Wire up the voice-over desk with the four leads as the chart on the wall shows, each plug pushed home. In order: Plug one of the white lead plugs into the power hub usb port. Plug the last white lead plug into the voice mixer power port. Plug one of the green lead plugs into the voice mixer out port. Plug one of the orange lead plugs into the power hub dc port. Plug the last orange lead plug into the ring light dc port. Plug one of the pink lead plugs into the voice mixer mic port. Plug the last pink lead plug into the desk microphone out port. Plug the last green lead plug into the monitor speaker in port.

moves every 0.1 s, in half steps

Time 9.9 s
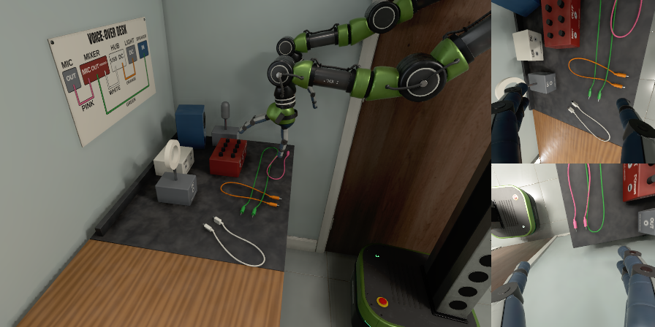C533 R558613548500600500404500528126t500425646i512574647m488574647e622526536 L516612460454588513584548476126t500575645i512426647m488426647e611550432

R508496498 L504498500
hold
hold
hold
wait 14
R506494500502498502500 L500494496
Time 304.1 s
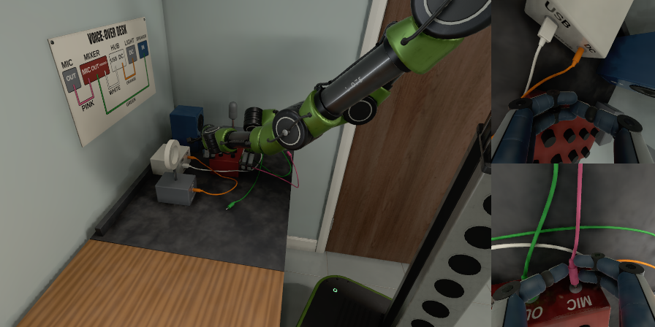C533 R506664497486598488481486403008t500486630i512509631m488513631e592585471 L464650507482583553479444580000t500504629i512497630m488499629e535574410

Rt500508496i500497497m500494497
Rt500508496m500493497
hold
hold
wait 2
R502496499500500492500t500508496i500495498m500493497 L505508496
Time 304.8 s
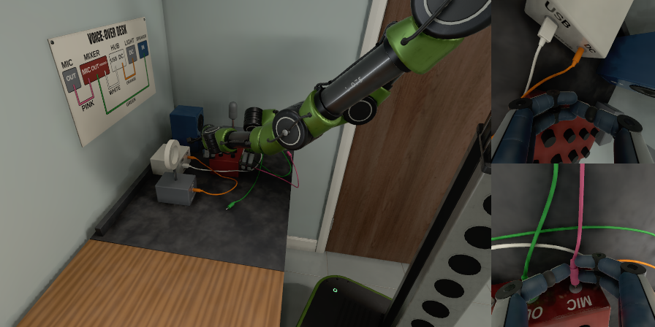C533 R506664497486598489481486403006t500489629i512510630m488512631e592585471 L464650507482583553479444580000t500504629i512497630m488499629e535574410

R500494500498500486500t500512493i500492496m500489495 L505512496t500496497i500503498m500501499
R496494501498500486500t500513491i500491495m500488494 L505516496t500495497i500504498
R490496503497500490500i500490495 L505518496t500494497m500502499
R487496504 Lt500493496i500505497m500502499
R483496505 Lt500494496m500501500
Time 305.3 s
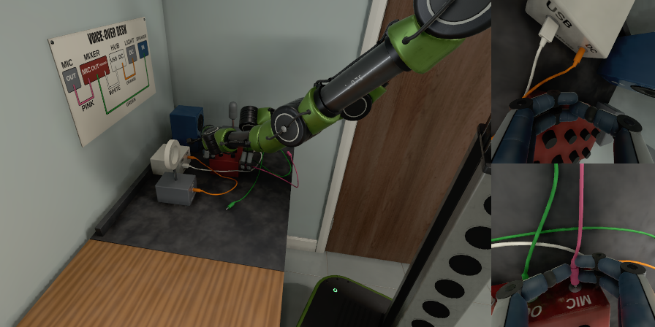C533 R505663497493599487480486403004t500490628i512510630m488512631e587581472 L464651506482583553478444580000t500504628i512497630m488501627e533573412

R480498504 Lt500495497i500503498m500500501
R478498504 Li500503498m500500501
R480498504 Li500504498
hold
hold
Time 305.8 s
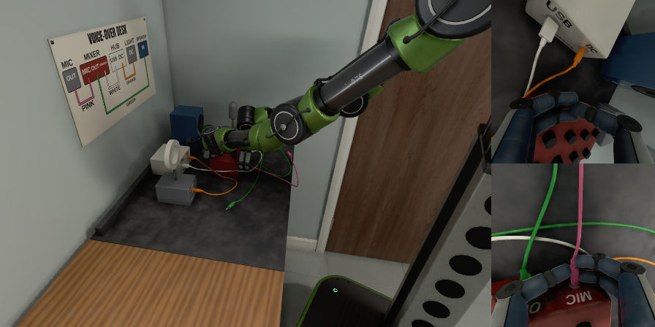C533 R504664497494599487480486403004t500490628i512510630m488512631e584579473 L464651506482583553478444580000t500504628i512497630m488501627e533572412

hold
hold
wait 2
R496496501t500511493i500491495m500489494 Li500503498
R502496499t500510494i500493496m500490495 Lt500496498m500499501
R504498499t500509495m500491496 Lt500497499i500502499
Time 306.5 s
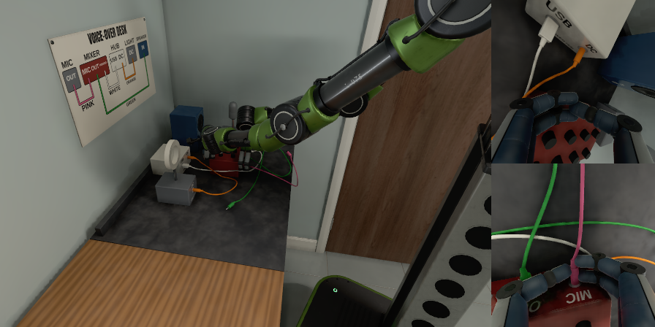C533 R504664497493599487480486403004t500490628i512510630m488512631e584579473 L464651507482583553478444580000t500504628i512498630m488501627e533572412

R504498499t500508496i500494497m500492496 Lm500498502
Rt500507496i500495497
Rm500493496 Lt500497499i500501499
Rt500503497i500499498m500496497 L507506496t500498499
Rt500496500i500505500m500503499 L507498496
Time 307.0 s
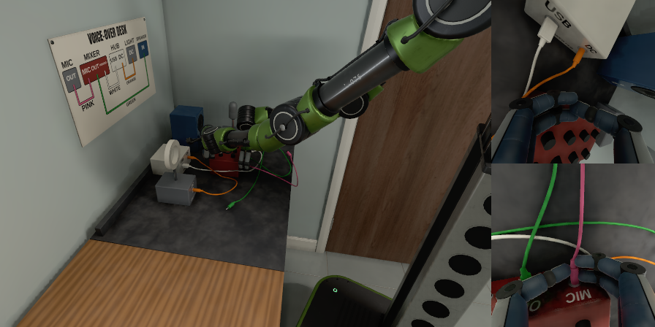C533 R504663497493599487480486403005t500489629i512510630m488513631e585580473 L464651507482583553478444580000t500504628i512497630m488501627e533572412

Rt500491500i500509500m500507499 L507486494
Rt500490501i500509501m500507500 L507476494
R504498499 L507476494m500498501
Rt500497500i500503500
Ri500501500m500501500
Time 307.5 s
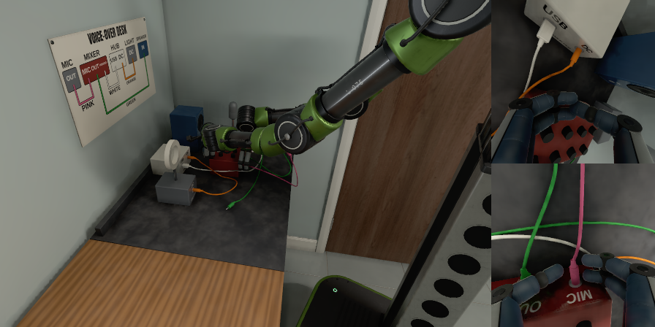C533 R504664497493599487480486403024t500478629i512520631m488520631e586581472 L464648506482583553478444580000t500504628i512497630m488498629e537577409

hold
hold
hold
hold
L504496499
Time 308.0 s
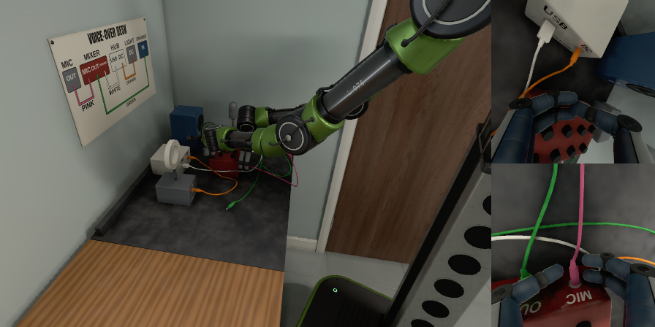C533 R504664497493599487480486403024t500479629i512520631m488520631e586581472 L465648506482582554479443580000t500504628i512497630m488498629e537577408

hold
hold
hold
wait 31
R504488501 L506482492
R507474502 L508468483
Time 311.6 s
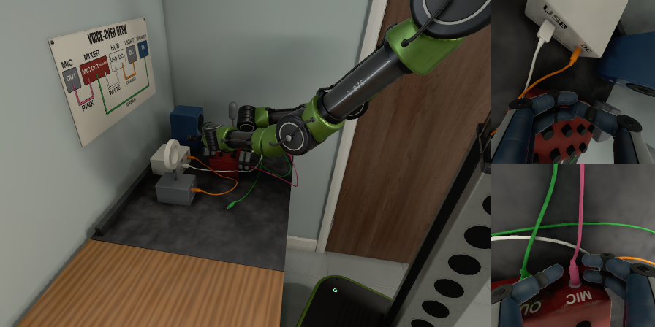C533 R504664497493599487480486403024t500479629i512520631m488520631e586581472 L465648506482582554479443580000t500504628i512497630m488498629e537577408

R509454502 L512454476
R514442504500502500500 L513452473
R528442519500512500500 L510462478
R549454538500526500500
R574476562499544498500
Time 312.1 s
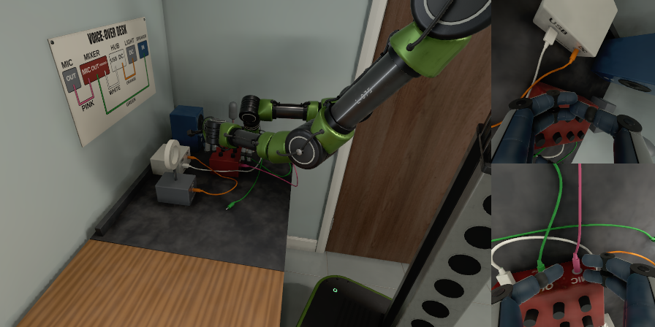C533 R507654500492599487475486404024t500479629i512520631m488520631e592584472 L466640502482582554479443580000t500504628i512497630m488498629e543583402

R595494581499560498500
R612506590498572499500
R619510592498580501500
R625512591498584501500
R626514588497586503500
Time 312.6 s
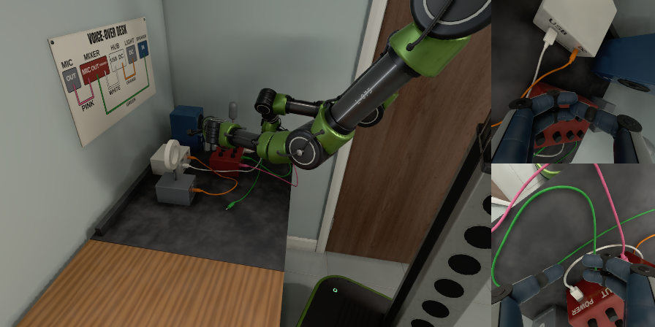C533 R525654514487599490439485422024t500479629i512520631m488520631e604589476 L466640502482582554479443580000t500504628i512497630m488498629e543583402

R626516590497586503500
R622518589499582504500
R610514583501574504500
R591510569501560504500
R561506545501540502500
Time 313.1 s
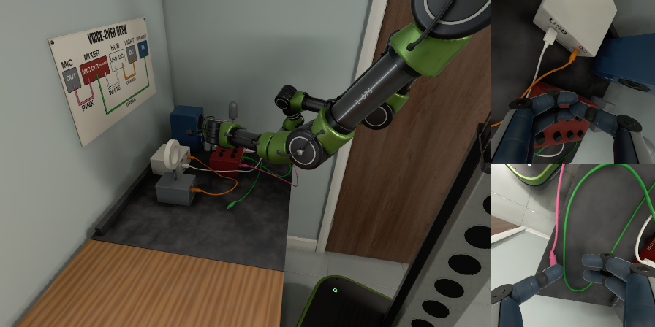C533 R548657531481598498408481465024t500479629i512520631m488520631e615592478 L466640502482582554479444580000t500504628i512497630m488498629e543583402

R534502523
hold
hold
hold
hold
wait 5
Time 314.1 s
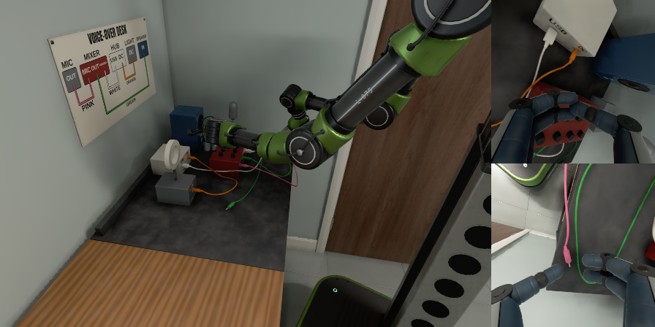C533 R554658536480598500405481477024t500479629i512520631m488520631e617593479 L466640502482582554479444580000t500504628i512497630m488498629e543583402

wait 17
R504520499503494495500t500501500i500499500m500499500
R504542501504490491500t500503499i500497499m500497499
R505556503505486488500t500501500i500499500m500499500
R503556503504488491500t500502499i500498499m500498499
R502548501502490493500t500501501i500499500m500499500
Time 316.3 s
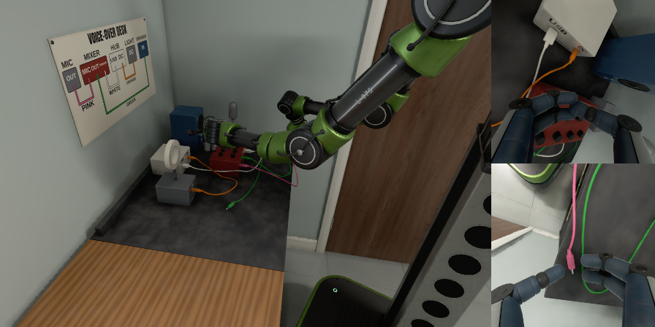C533 R555665536485599501405486472021t500480629i512518630m488518630e615592480 L466640502482582554479444580000t500504628i512497630m488498629e543583402

R502538499t500501500
R504532499t500504499i500497499m500497499
R504530499t500501500i500499500m500499500
Rt500500501
Ri500501501
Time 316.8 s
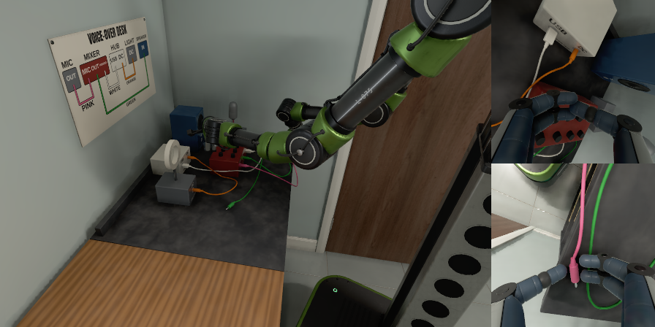C533 R555672536487599501406488469016t500483628i512516630m488517630e613591481 L466640502482582554479443580000t500504628i512497630m488498629e543583402

R501506498
Rt500502502i500496501m500496501
Rt500503501i500495500
Rt500503502i500495500m500495500
Rt500503502i500495500m500495500
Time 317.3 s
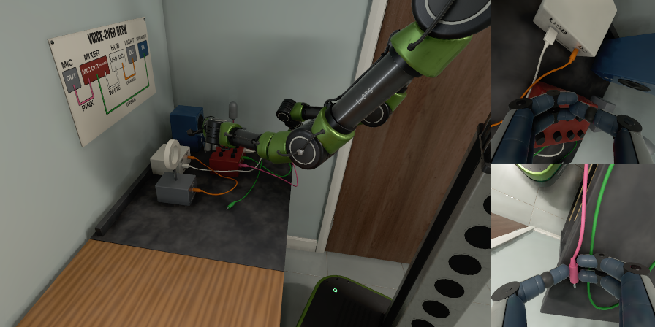C533 R555672536487599501406488469008t500488627i512513631m488513631e613591481 L466640502482582554479444580000t500504628i512497630m488498629e543583402

Rt500500502i500495500m500494500
Rt500497502i500495500m500500499
Rt500500501i500498498m500498498
Rt500503499i500497497m500496497
Rt500506498i500496497m500494497 L502498499
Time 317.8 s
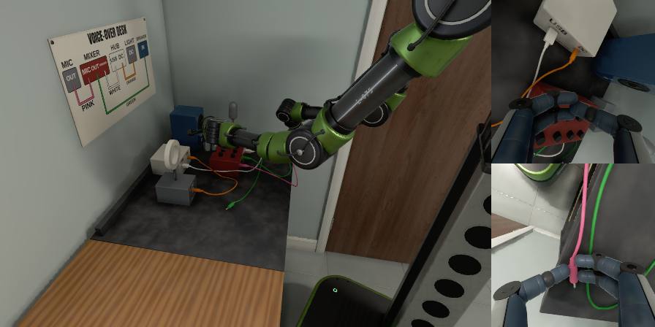C533 R555672536487599501406488469006t500488628i512510631m488512631e613591481 L466640502482582554479443580000t500504628i512497630m488498629e543583402

hold
hold
hold
R501494498
R501484498t500504499
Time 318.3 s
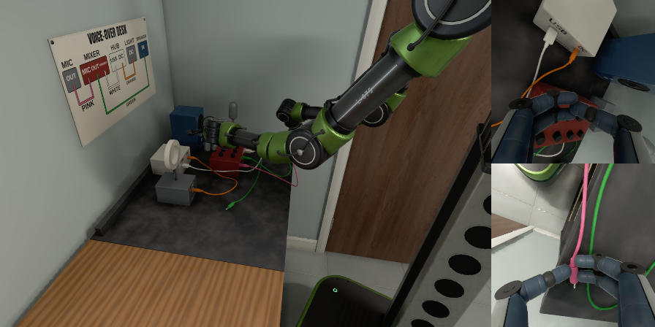C533 R555672536487599501406488469004t500489627i512510631m488511631e613591481 L466640502482582554479443580000t500504628i512497630m488498629e543583402

R501472498m500495498
R501460498t500502500i500497499m500497499
R501460498
R501468498t500502499
R502480499
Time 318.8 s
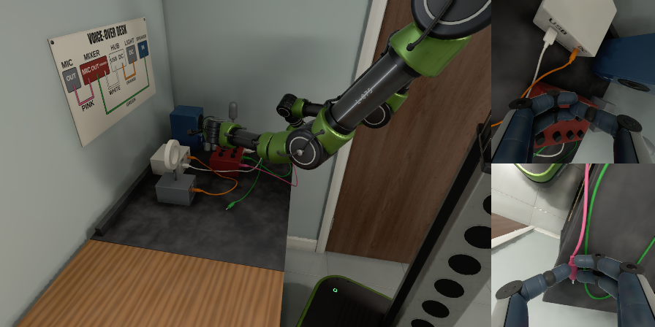C533 R555666536487599501406488469002t500490628i512509630m488510630e614592480 L466640502482582554479443580000t500504628i512497630m488498629e543583402

Rt500502499i500498499m500497499
Rt500502499i500498499m500497499
Rt500503502i500496501m500496501
Ri500497501
Rt500503502
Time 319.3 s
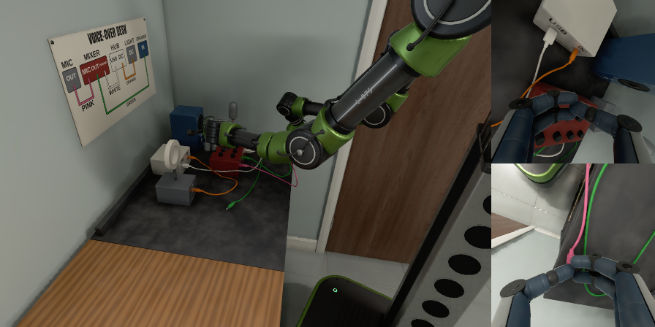C533 R555665536487599501406488469000t500493629i512505630m488505630e614592480 L466640502482582554479444580000t500504628i512497630m488498629e543583402

Rt500501499i500499499m500499499
Rt500504497i500496498m500496498
Rt500504497
hold
Rm500497499
hold
hold
Rm500498499
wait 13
R500498500498500509500
R501496502496500514500t500501499i500499499m500499499
R499494504496500514500t500493500i500507500m500508500
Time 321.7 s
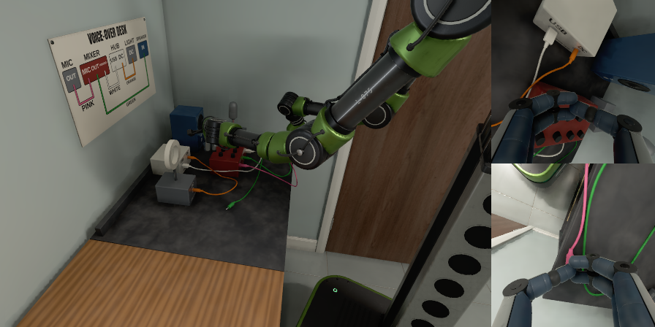C533 R555665536484599500406485469000t500495628i512503630m488503630e615592480 L466640502482582554479444580000t500504628i512497630m488498629e543583402

R499494504t500485501i500513500m500513500
Rt500485502i500513501m500513501
Rt500490501i500512501m500511501
hold
Ri500504500
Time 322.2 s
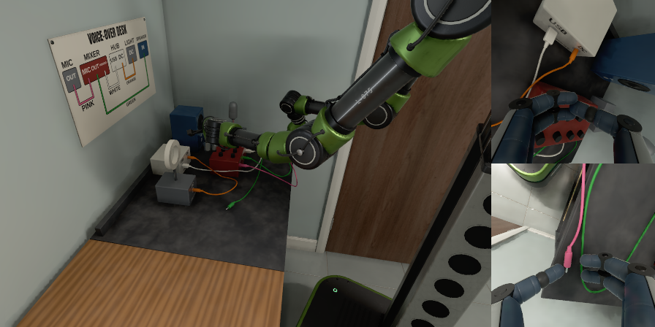C533 R554665537480598499407481469020t500480630i512517631m488517631e616592480 L466640502482582554479444580000t500504628i512497630m488498629e543583402

hold
hold
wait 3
R504510499500522500500t500501500i500499500m500499500
R504522501500540500500t500503498i500498499m500498499
R504532501500544500500t500501500i500499500m500499500
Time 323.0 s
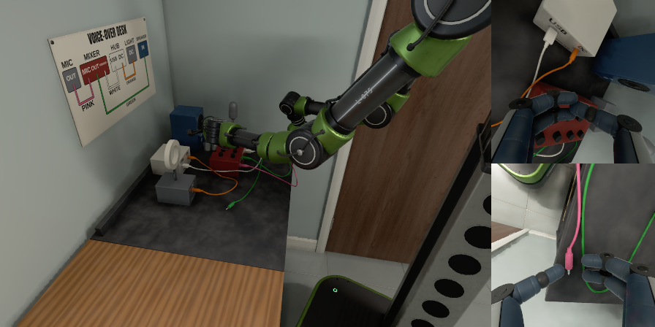C533 R555667537480598501404481480021t500481629i512519630m488519630e616592480 L466640502482582554479444580000t500504628i512497630m488498629e543583402

R504534501500534500500t500503499i500498499m500498499
R502534501t500501501i500498500m500498500
R502530499t500501500i500499500
R502522499t500502501i500498501m500497501
R501512498t500504501i500496501m500495501
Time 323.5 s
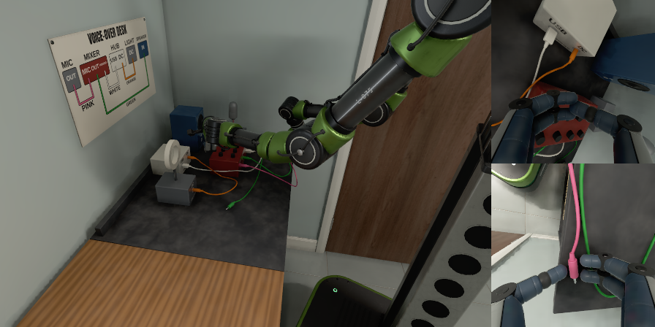C533 R555672538481598503402481492015t500485627i512517630m488516631e614591482 L466640502482582554479443580000t500504628i512497630m488498629e543583402

Rm500495500
Rt500502503i500495500m500495500
Rt500502503i500495500m500494500
Rt500497502i500499499m500499499
Rt500499501i500498498m500498498
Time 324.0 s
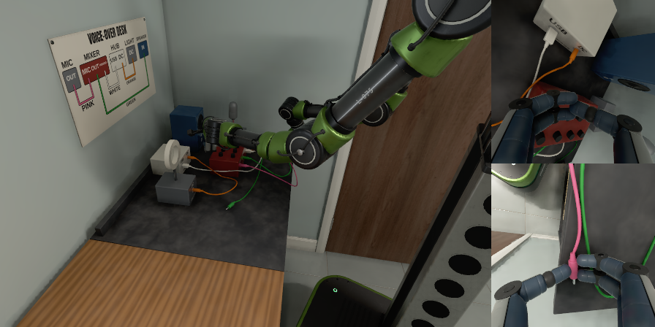C533 R555672538481598503402481492007t500489627i512513631m488512632e614591482 L466640502482582554479443580000t500504628i512497630m488498629e543582402

Rt500501499i500496497m500496497
Rt500503499m500495497
hold
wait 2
R501496498
R499486498
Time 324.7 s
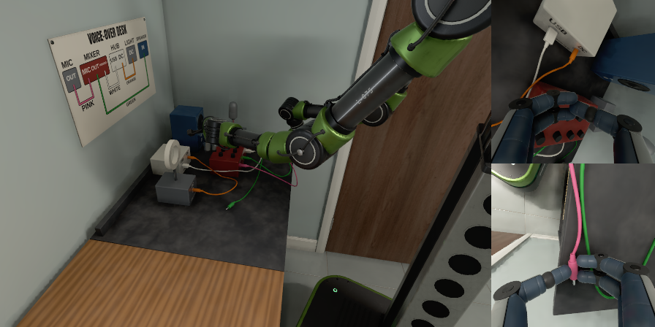C533 R555672538481598503402481492006t500489626i512513630m488512630e614591482 L466640502482582554479443580000t500504628i512497630m488498629e543583402

R498478499
R494470500500498500500
R487474504502486499500
R479482508501472498500
R472490517503460495500
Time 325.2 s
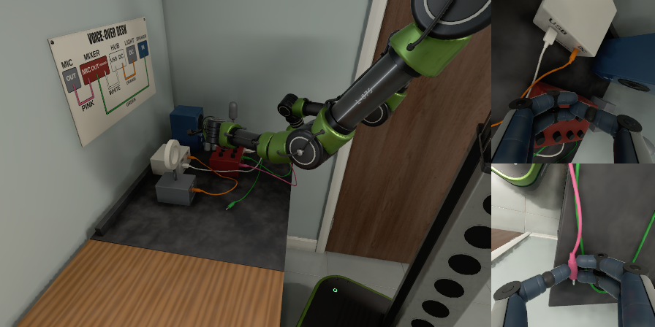C533 R553668538481598503403481486006t500488627i512512630m488511630e613591482 L466640502482582554479443580000t500504628i512497630m488498629e543583402

R468492520502454493500
R468494520502450493500
R468494520502450493500
R466494520505450494500
R464494521505452494500
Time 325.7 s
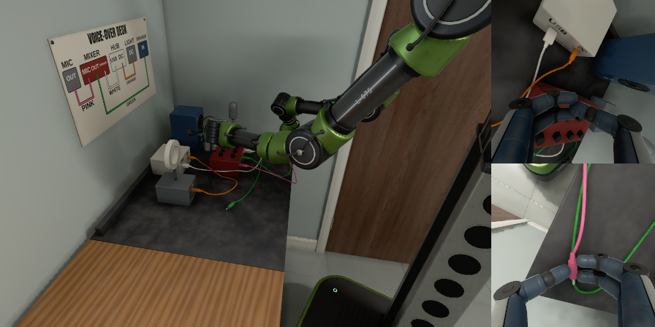C533 R547668543485599498411486456006t500488627i512512630m488511630e607588485 L466640502482582554479444580000t500504628i512497630m488498629e543583402

R464496521507452494500
R464498521507452494500t500504498m500496499
R464498521507450494500
R464498521507450494500
R463496521507450496500
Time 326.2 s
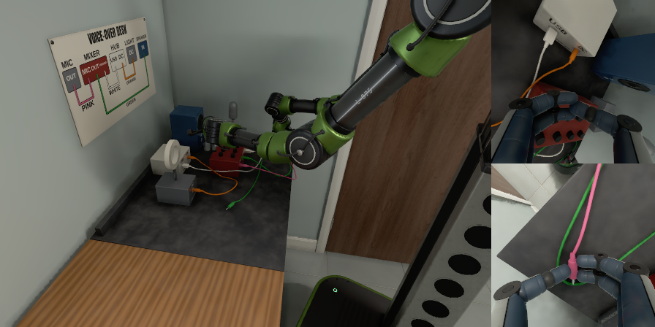C533 R540667547490599497430491429006t500489627i512512630m488511631e601585488 L466640502482582554479444580000t500504628i512497630m488498629e543583402

R461496522507452496500
R457496523505452496500
R452496522505452496500
R446498522506450498500
R444498523508450498500
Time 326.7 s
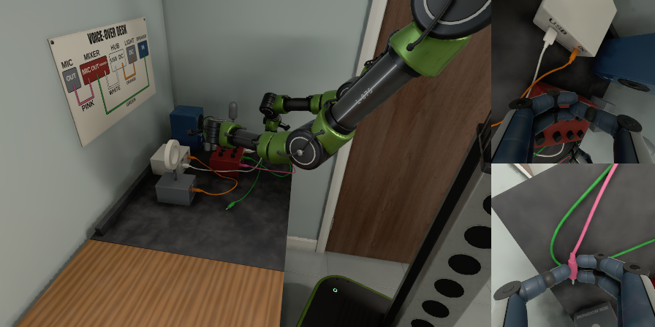C533 R531667552494600498457496410006t500489627i512512630m488511631e595581491 L466640502482582554479444580000t500504628i512497630m488498629e543583402

R444498523508450500500
R445498520506454500500
R462498513504466501500
Rt500505498i500497500m500496498
R494496502
